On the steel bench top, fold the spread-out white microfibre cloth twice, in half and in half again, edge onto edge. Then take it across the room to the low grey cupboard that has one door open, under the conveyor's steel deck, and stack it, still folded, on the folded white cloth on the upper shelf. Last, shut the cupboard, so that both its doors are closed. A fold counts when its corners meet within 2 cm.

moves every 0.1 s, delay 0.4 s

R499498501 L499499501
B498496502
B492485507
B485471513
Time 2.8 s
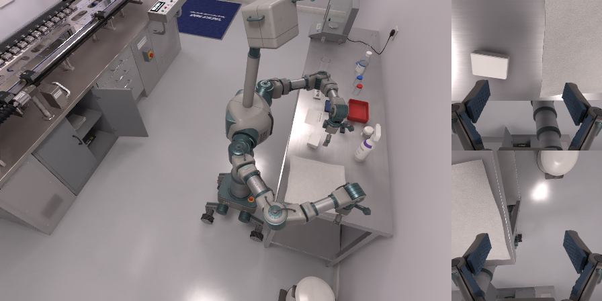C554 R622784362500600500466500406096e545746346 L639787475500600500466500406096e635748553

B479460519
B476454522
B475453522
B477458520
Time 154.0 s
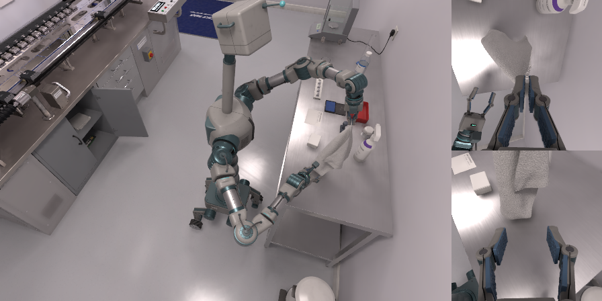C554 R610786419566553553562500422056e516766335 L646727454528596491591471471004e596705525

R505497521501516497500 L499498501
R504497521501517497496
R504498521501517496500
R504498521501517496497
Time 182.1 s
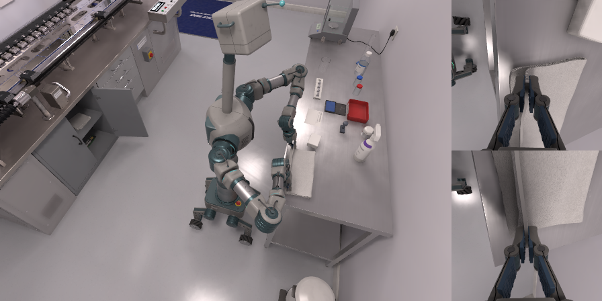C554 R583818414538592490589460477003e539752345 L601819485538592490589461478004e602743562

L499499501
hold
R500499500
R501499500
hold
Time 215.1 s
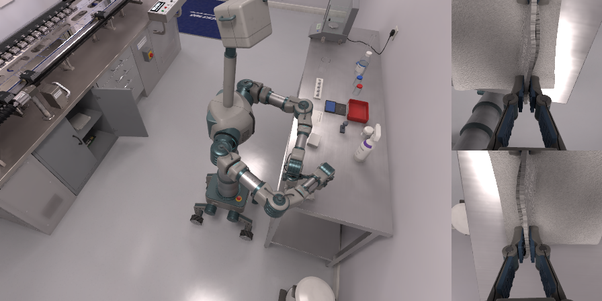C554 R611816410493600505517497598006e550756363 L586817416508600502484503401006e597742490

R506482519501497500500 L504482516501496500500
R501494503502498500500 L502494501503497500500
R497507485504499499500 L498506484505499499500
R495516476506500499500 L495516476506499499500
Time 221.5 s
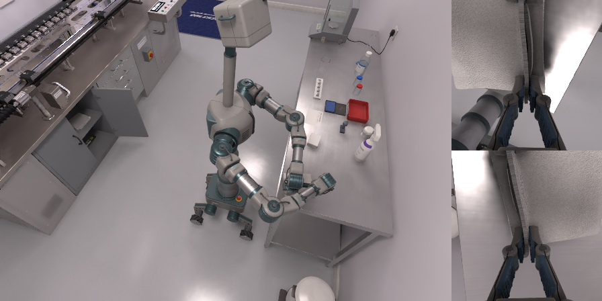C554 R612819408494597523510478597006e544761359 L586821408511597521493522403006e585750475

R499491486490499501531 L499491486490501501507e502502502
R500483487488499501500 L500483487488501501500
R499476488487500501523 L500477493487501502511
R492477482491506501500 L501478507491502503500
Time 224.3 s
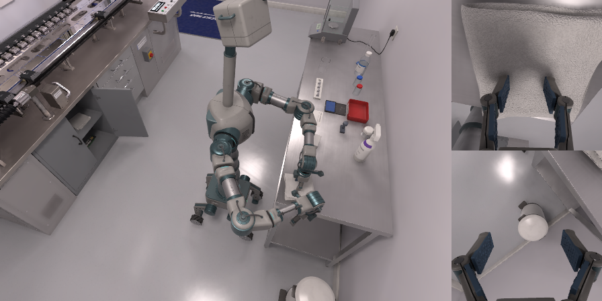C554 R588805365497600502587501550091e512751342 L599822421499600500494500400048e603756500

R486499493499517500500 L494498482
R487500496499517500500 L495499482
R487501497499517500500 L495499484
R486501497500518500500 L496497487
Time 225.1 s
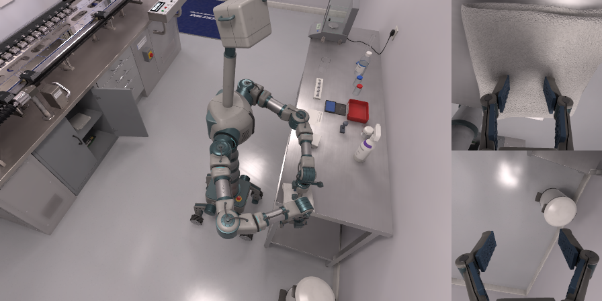C554 R576805357500600499600500498085e498751340 L595822405499600501494501400048e594757484

R485504499499517500500 L499483505500510500500
R485504499499518500500 L498488505500515500495
R486504499500518500500 L498491506500518500500
R486503499500517500500 L498490507500518500495
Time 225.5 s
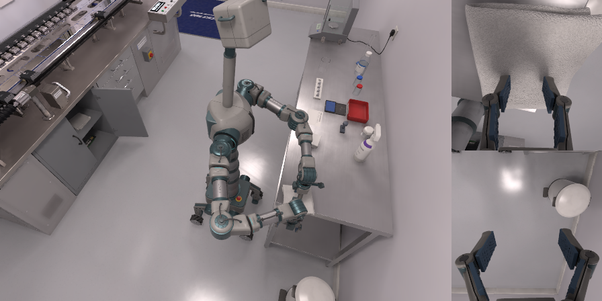C554 R570807355500600500596500471085e492751339 L594817403499600500493500400045e592755483

R485503499500517500500 L498490507500518500500
R485504499500517500497 L497490506500518500495
R486504499500517500500 L497490506500518500500
R487503499499516500500 L498491506500518500495
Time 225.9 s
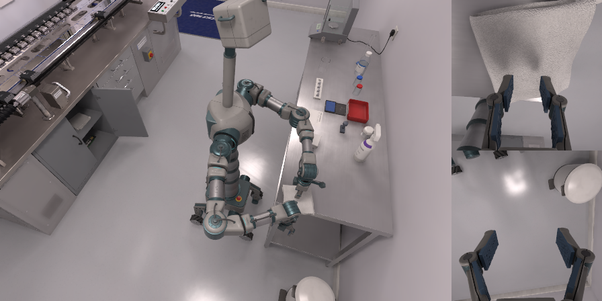C554 R563809354500600500584500446080e485752339 L594811404499600500472500404038e594752484

R491501500499510500500 L498491506500518500500
L498490506500517500495
L498490507500518500500
L498491507500518500495
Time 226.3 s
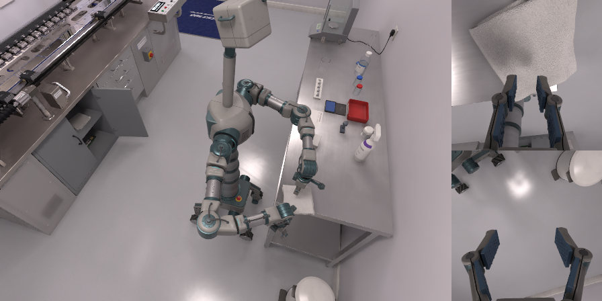C554 R557812353500600500567500425077e479752340 L593807406500600500447500415028e595750486

L498491506500517500500
L498490506500518501496
L497490506500518501500
L497491506500516500500
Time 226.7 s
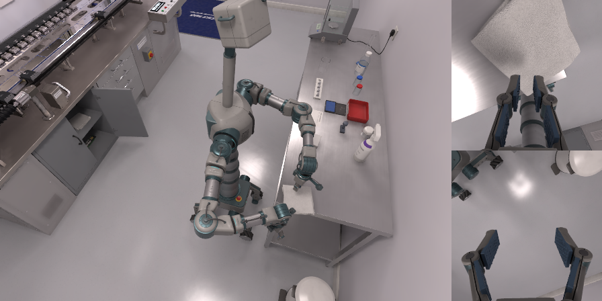C554 R555812353500600499560499420077e477752340 L592804408500600500425500433019e597748488

L499494504500510500500
hold
hold
hold
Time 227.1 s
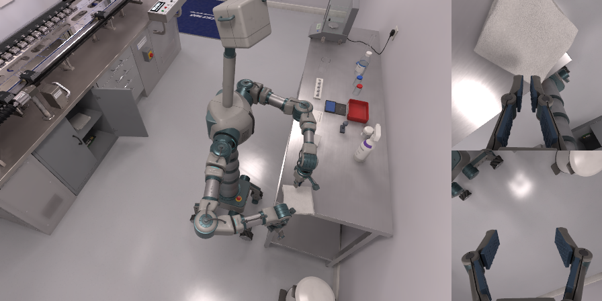C554 R555812353500600499560500420077e477752340 L592800410499600500410499456010e598746490

hold
R501500502501502499500
R504504502501504498500
R506508502501506496500
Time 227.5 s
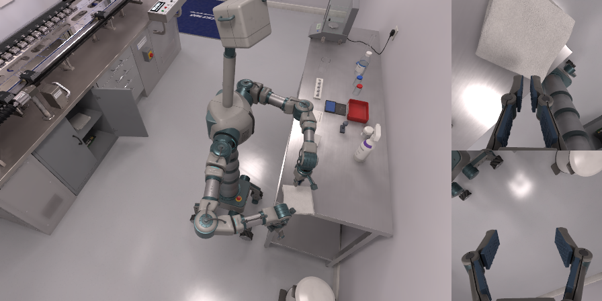C554 R555812353500600499560500420077e477752340 L592799411499600501407499464010e598745491

R508511502502508493500
R510513503503511491500
R512516503504514490500
R513518503505516488500
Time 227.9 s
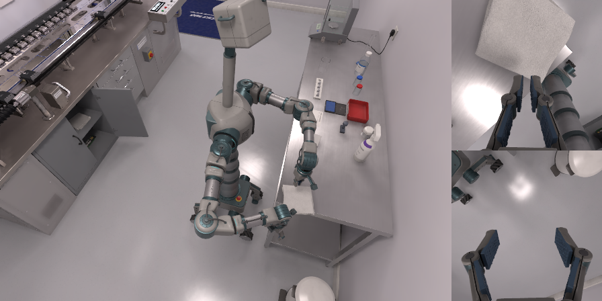C554 R556814353502600500556499417077e477752340 L592799411499600501407499464010e598745491

R514519503507517487500
R514519503508519486500
R514518503509521484500
R513517503511521484500
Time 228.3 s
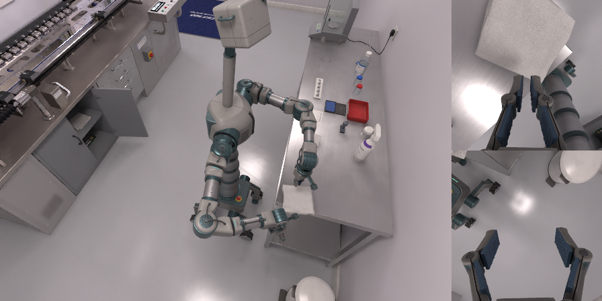C554 R562821354516599504540498408077e476753341 L592799411499600501407499464010e598745491

R511515503513521483500
R508513502515521483500
R505510503517521483500
R502507504518520482500
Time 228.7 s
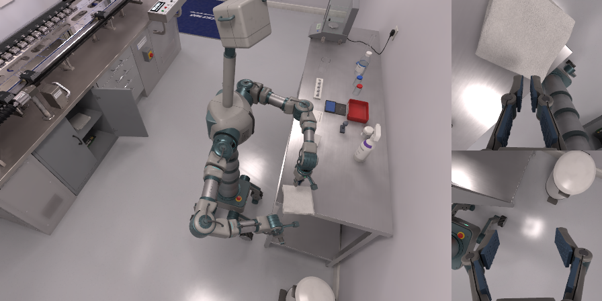C554 R569830355538592509512505401077e473754341 L592799411499600501407499464010e598745491

R498503504519519482500 L499498502
R494500505521518483500
R490497506523515484500
R487494507523513485500
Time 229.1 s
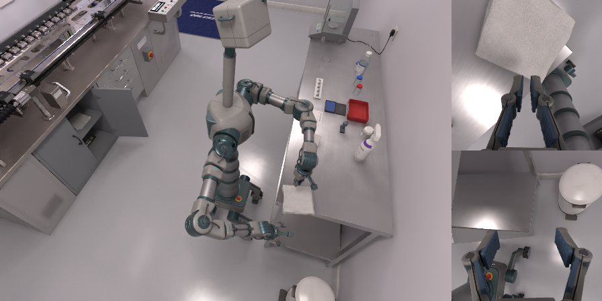C554 R572836355563576514485530406077e470754342 L592799411499600501407499464010e598745491

R483492509523511485500
R480490508523510486500
R478488507523508488500
R476488507522505489500
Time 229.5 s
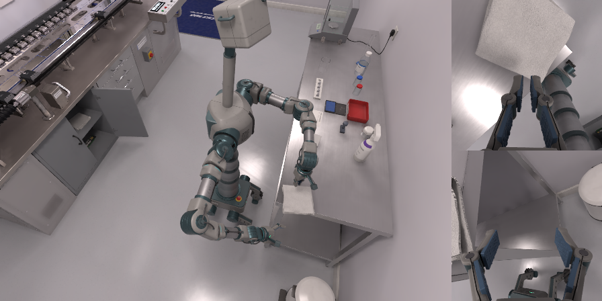C554 R569836356583553517475563427077e465754343 L592799411499600501407499464010e598745491

R475487507521503489500
R476486506520503490500
R478487505518502492500
R480488505515501493500
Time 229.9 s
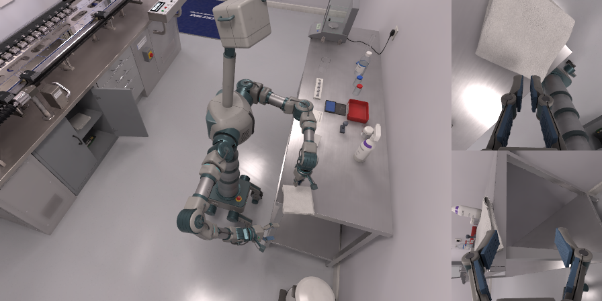C554 R562833358593532518480586454077e462752344 L592799411499600501407499464010e598745491

R482489504513500494500
R486490504510499495500
R490492503507499496500
R493495502504500498500
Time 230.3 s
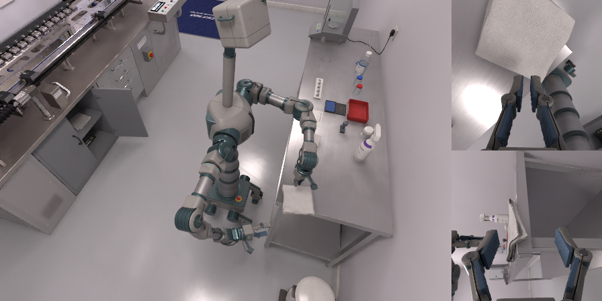C554 R551828360597512520492598483077e460751345 L592799411499600501407499464010e598745491

hold
hold
R509501512500500499500
R518503523
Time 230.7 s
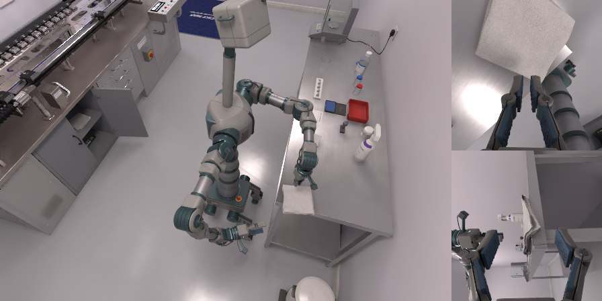C554 R545824361598501522499600499077e459750345 L592799411499600501407499464010e598745491

R522504527
R521504527
R520504527
R520504526
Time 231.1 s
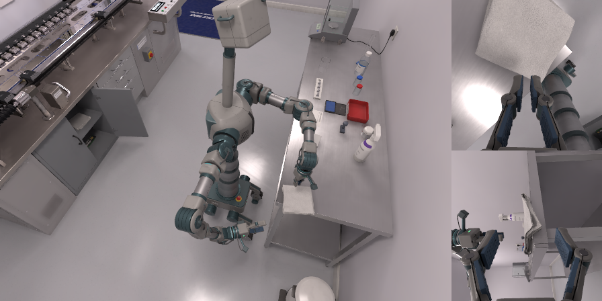C554 R547825364598500521500600500077e460751345 L591799411499600501407499464010e598745491

R521504526
R519504525500500500500
R511501516
R503499506
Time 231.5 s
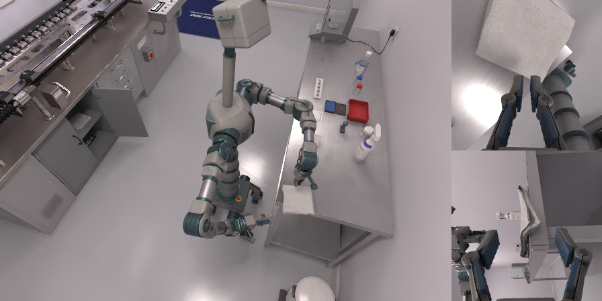C554 R557827375598500521500600500077e467758343 L592799411499600501407499464010e598745491

hold
hold
hold
hold
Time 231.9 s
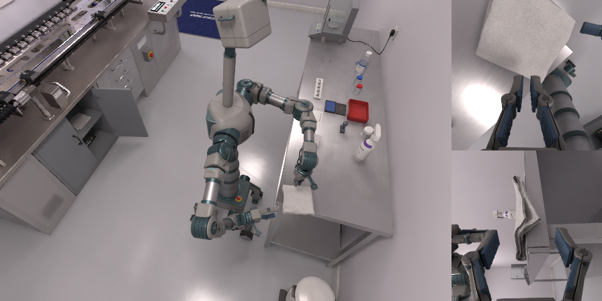C554 R563829383598499521501600500077e474765342 L592799411499600501407499464010e598745491

R511496505504506500500
R523494509508513501500
R528495510508514501500
R527497507507512501500
R525498504505510501500
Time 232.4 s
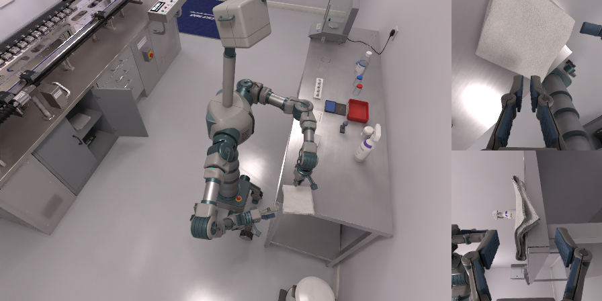C554 R563829383598500521500600500077e474765342 L592799411499600501407499464010e598745491

R523499502503507500500
R521498501502504500500
R517497501501502500500
R509493501500501500500
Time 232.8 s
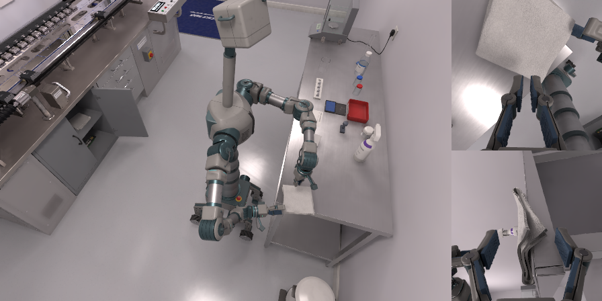C554 R573828386600499505500599511077e483772342 L592799411499600501407499464010e598745491

R502490500
R498490498
R497492496
R498493496499499500500
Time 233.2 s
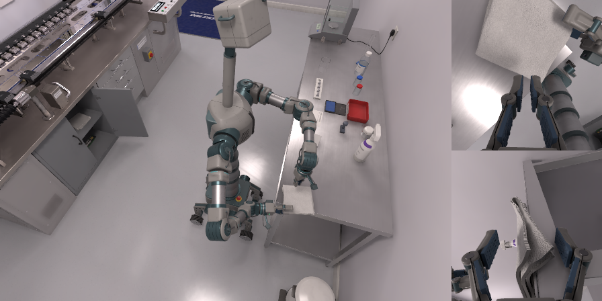C554 R584828386600500495501599515077e489777343 L592799411499600501407499464010e598745491

R499492498497499500500
R499491500496498500500
R500491502496497500500
R501491504496496500500
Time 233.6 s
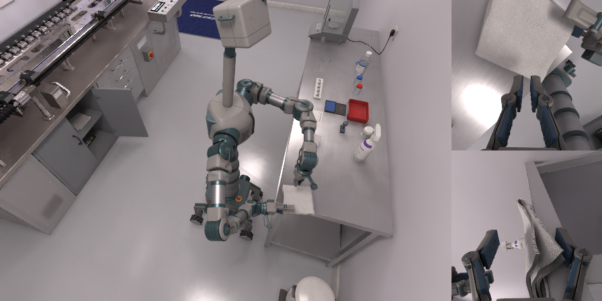C554 R584824385600500495501599515077e488774343 L592799411499600501407499464010e598745491

R501491507495495500500
R501492508495495499500
R501494507496496499500
R501496505498497500500
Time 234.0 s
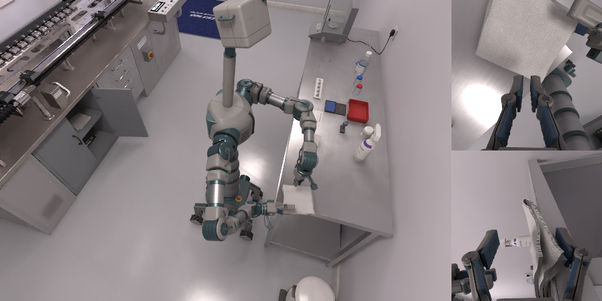C554 R584822384600500498500599510077e485772342 L592799411499600501407499464010e598745491

hold
R499498501
hold
R499499501499500500487
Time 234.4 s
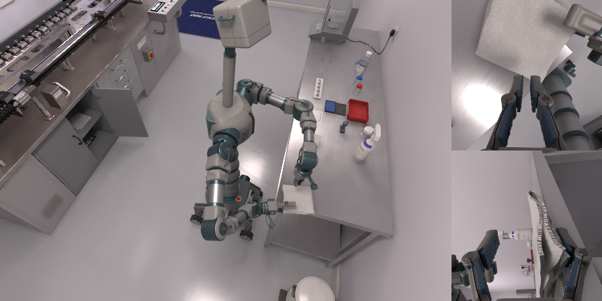C554 R585819386600499505500600503077e484770342 L592799411499600501407499464010e598745491

R498501502498499500500
R496503502497499500475
R496505502
R497506501499499500485
R497505501
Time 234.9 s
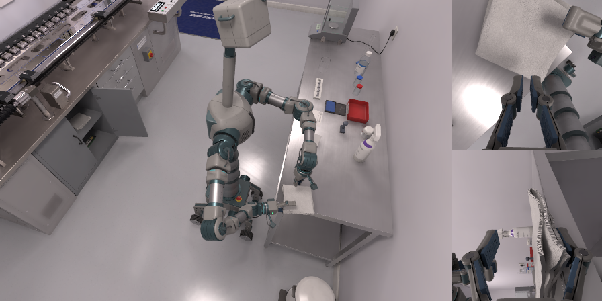C554 R585819387600500506500600503076e484770342 L592799411499600501407499464010e598745491

R497505501500500500485
R498505501
R499504501500500500490
R499503502
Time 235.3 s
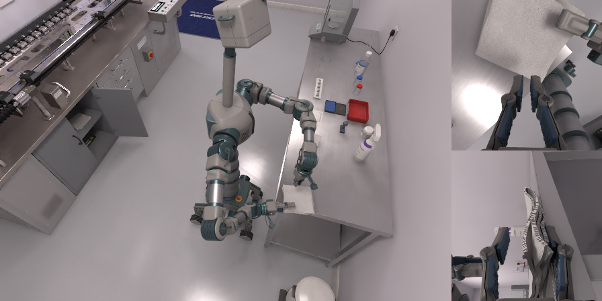C554 R584821387600500507500600500049e484771342 L592799411499600501407499464010e598745491

R499503502500500500490
R499503502
R498502501
hold
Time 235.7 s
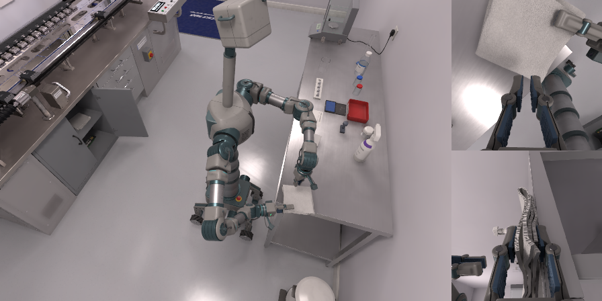C554 R583824387600500508500600500022e485772342 L592799411499600501407499464010e598745491

R499499501
R500498501499500500493
R500499501499500500493
R499499501500500500495
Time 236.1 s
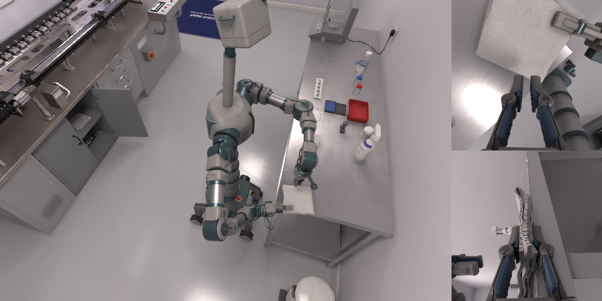C554 R583826387600500508500600500014e486773342 L592799411499600501407499464010e598745491

R499499501500500500495
R499498501500500500495
hold
hold
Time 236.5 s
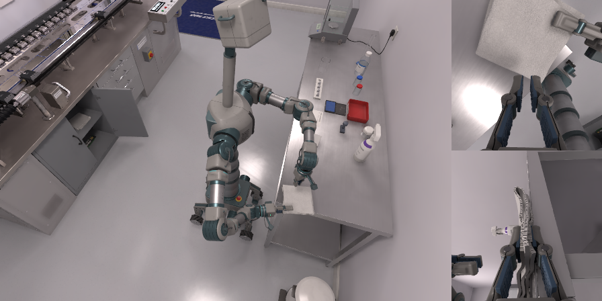C554 R583826387600500508500600499011e486773342 L592799411499600501407499464010e598745491

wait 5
R500492502 L505493519497497498514
R501485502500499500500 L511486536495494497529
R501481504 L514483544494493497500
R502480505500498500500 L516485544495493497530
R507475505500498500500 L519486541495493497500
